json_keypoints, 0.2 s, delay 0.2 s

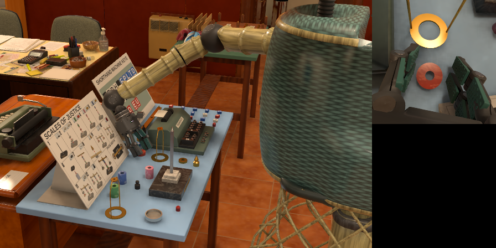R 733 -200 29, -60 9 -79, 16 99 0, 56. Base. Camera -141 1404 997, 35 -83 -42, -92 -40 3
{"arm": {"points": [805.2, -211.5, 124.0, 727.1, -237.6, 28.8, 739.3, -162.8, 28.5]}, "base": [0.0, 0.0, 0.000]}

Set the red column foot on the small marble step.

{"arm": {"points": [805.0, -212.0, 124.2, 729.1, -226.2, 28.8, 737.4, -175.1, 28.6]}, "base": [-0.1, 0.0, 0.000]}
